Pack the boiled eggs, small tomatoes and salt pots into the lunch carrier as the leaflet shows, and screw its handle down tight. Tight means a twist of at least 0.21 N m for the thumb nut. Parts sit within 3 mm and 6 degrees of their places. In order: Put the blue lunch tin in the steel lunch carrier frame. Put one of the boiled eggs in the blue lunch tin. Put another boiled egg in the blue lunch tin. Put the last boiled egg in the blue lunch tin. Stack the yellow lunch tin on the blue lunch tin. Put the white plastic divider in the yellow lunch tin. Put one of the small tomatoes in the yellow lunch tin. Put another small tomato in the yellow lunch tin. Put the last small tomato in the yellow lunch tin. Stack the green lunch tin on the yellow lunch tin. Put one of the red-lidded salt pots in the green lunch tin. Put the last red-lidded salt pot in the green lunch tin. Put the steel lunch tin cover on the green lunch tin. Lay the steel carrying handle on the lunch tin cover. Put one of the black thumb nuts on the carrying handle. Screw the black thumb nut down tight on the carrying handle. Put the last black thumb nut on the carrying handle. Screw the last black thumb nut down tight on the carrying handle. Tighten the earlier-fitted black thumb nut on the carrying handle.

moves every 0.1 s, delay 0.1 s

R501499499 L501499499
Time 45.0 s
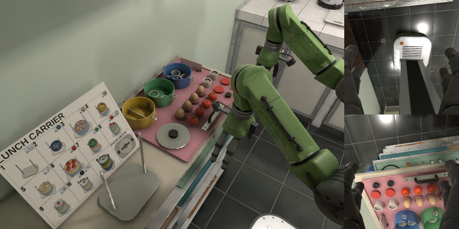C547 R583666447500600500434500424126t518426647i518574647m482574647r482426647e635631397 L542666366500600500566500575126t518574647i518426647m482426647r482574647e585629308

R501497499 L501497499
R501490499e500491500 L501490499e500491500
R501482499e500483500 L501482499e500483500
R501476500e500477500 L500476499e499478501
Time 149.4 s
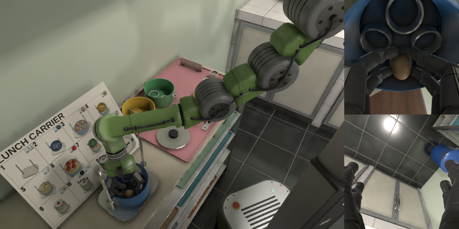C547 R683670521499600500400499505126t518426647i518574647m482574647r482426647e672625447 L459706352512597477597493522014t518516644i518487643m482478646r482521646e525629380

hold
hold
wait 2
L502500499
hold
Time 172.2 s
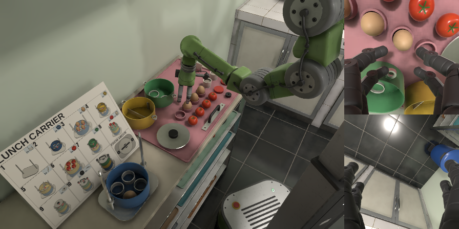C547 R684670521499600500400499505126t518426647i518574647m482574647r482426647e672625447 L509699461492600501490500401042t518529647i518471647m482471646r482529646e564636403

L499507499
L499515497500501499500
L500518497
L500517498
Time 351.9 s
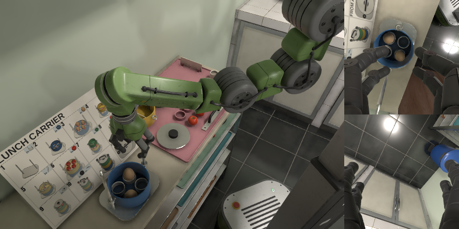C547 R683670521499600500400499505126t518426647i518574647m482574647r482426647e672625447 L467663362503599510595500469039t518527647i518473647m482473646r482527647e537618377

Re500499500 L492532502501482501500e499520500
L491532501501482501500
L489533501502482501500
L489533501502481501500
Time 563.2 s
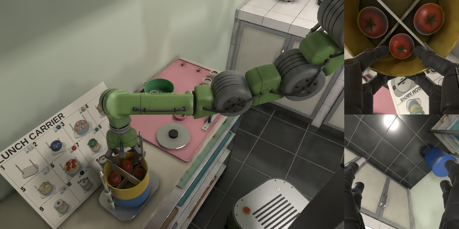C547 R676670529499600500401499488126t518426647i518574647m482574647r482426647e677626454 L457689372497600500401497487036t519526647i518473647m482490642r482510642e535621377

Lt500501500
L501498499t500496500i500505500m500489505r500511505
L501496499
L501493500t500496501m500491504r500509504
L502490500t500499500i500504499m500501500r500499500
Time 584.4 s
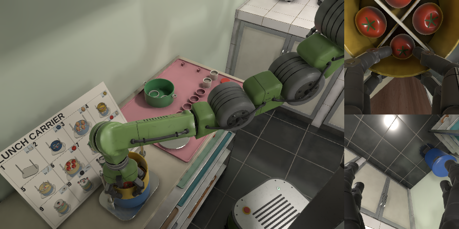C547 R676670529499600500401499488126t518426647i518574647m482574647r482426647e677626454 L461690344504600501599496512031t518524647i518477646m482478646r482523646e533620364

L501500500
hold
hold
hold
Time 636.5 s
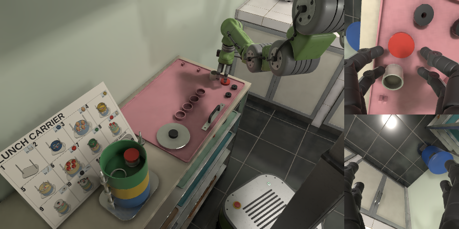C547 R664670537499600500401499488126t518426647i518574647m482574647r482426647e665625462 L560709510500600500465500406054t518535647i518465646m482465647r482535647e573632435

L500516499
L500509498500501500500
hold
hold
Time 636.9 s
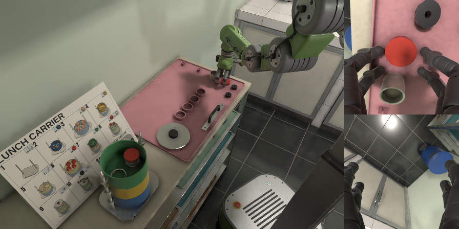C547 R664670537499600500401499488126t518426647i518574647m482574647r482426647e665625462 L560715510500600500462500408054t518535647i518465646m482465647r482535647e573632436

hold
hold
L499501500
L498502500t500497500i500503500m500503500r500497500
Lt500492500i500508500m500508500r500492500
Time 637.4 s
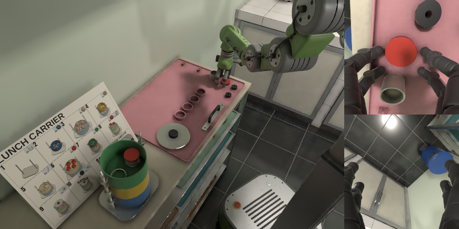C547 R664670537499600500401499488126t518426647i518574647m482574647r482426647e665625462 L560715510500600500462500408054t518535647i518465646m482465646r482536646e573632436

L499501499t500488500i500512500m500512500r500488500
Lt500488500i500512500m500512500r500488500
Lt500501500i500499500m500512500r500488500
Lm500511500r500488500
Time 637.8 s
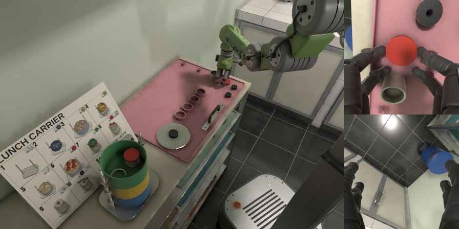C547 R664670537499600500401499488126t518426647i518574647m482574647r482426647e665625462 L560715511500600500462500408044t518529648i518469647m482476647r482524647e573632437

Lt500489497i500514497m500509497r500491497
Lt500479494i500527492m500518492r500483492
Lt500472490i500537486m500525486r500476486
Lt500474490m500519489r500481489
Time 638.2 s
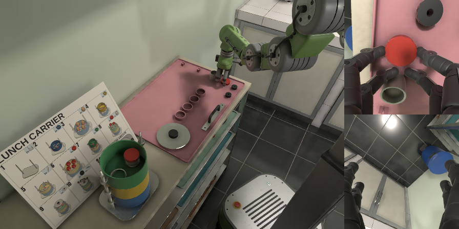C547 R664670537499600500401499488126t518426647i518574647m482574647r482426647e665625462 L559715511500600500462500408042t518528647i518469646m482492642r482509642e573632437

L500500498t500474490i500538485m500513493r500486493
L500493497500501500500i500538486r500487494
L500484497
L499478498501500500500
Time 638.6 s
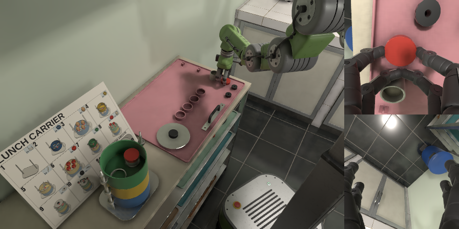C547 R664670537499600500401499488126t518426647i518574647m482574647r482426647e665626462 L560713510500600500461500408042t518527646i518469646m482495640r482506640e573632436

L499478498
L500482498
L500486499
L500492499
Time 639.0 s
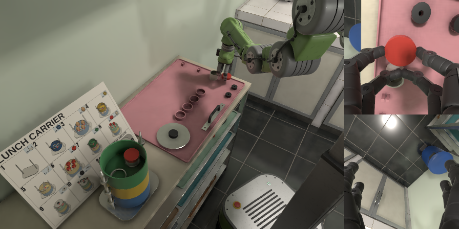C547 R664670537499600500401499488126t518426647i518574647m482574647r482426647e665625462 L559705510500600501461501408042t518527646i518469646m482495640r482506640e573632434

hold
hold
L496488502
L491478506500502500500
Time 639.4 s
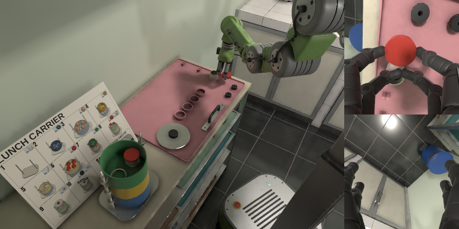C547 R664670537499600500401499488126t518426647i518574647m482574647r482426647e665625462 L559704510500600501461501408042t518527646i518469646m482495640r482506640e573632434

L479482515500506500500
L469496521499510500500
L466504523499510500500
L470506521500509500500
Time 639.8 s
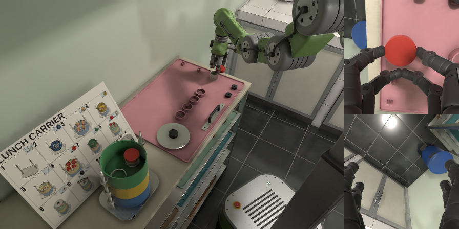C547 R664670537499600500401499488126t518426647i518574647m482574647r482426647e665625462 L550699517500600500453500412042t518527646i518469646m482495640r482506640e569626441

L477505515500507500500
L484502509501505500500
L492500504
hold
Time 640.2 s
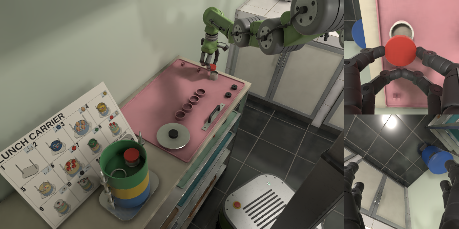C547 R664670537499600500401499488126t518426647i518574647m482574647r482426647e665626462 L541701523501600500445500417042t518527646i518469646m482495640r482506640e562617452

hold
hold
L504501495
L509504492501500501500
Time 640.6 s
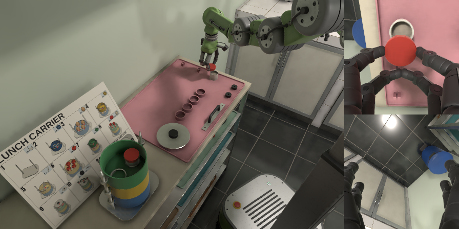C547 R664670537499600500401499488126t518426647i518574647m482574647r482426647e665625462 L541701524500600500445500417042t518527646i518469646m482495640r482506640e562616452

L512507489
L510507490
L506508493
L502509498
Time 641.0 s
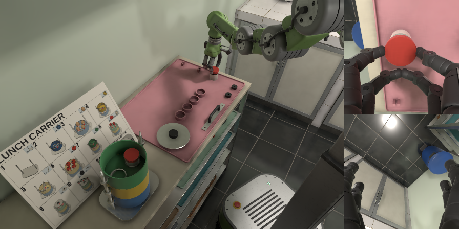C547 R664670537499600500401499488126t518426647i518574647m482574647r482426647e665625462 L545704520499600501445500417042t518527646i518469646m482495640r482506640e565622448

L500508500
L499508499
L499506498
L500505498
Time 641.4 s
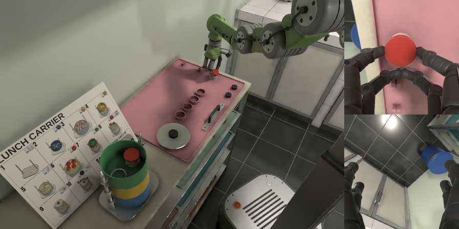C547 R664670537499600500401499488126t518426647i518574647m482574647r482426647e665625462 L545708521500600501445500417042t518527646i518469646m482495640r482506640e565621449

L500504498501500500500
hold
hold
hold
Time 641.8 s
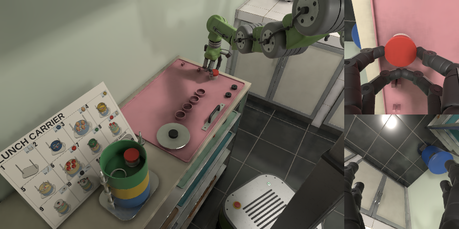C547 R664670537499600500401499488126t518426647i518574647m482574647r482426647e665625462 L545708521500600502445501417041t518527646i518469646m482495640r482506640e565621449

L500500497
L500496497
L500491497
L500486498
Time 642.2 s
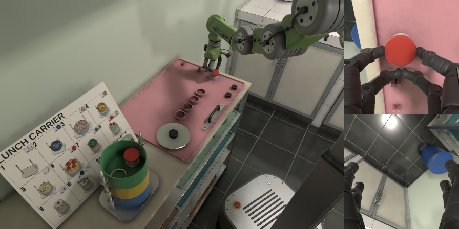C547 R664670537499600500401499488126t518426647i518574647m482574647r482426647e665626462 L545707520500600501445501417042t518527646i518469647m482495640r482506640e565622448

L500481498
L500479498
L500480498
L500484498
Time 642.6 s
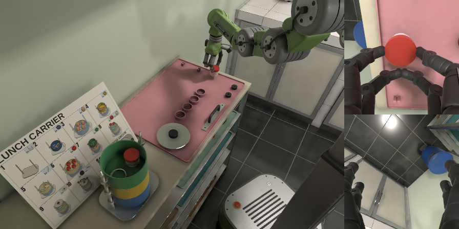C547 R664670537499600500401499488126t518426647i518574647m482574647r482426647e665625462 L545700520500600502445501417042t518527646i518469647m482495640r482506640e566623446

L500490498
hold
hold
hold
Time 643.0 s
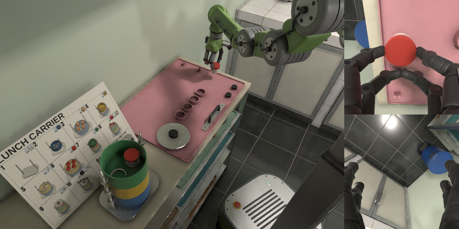C547 R664670537499600500401499488126t518426647i518574647m482574647r482426647e665625462 L545697520500600502445501417042t518527646i518469647m482495640r482506640e566622445

hold
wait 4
L492490491500503500500
L483479483500505500500e494499487
L475470475500507500500e492498481
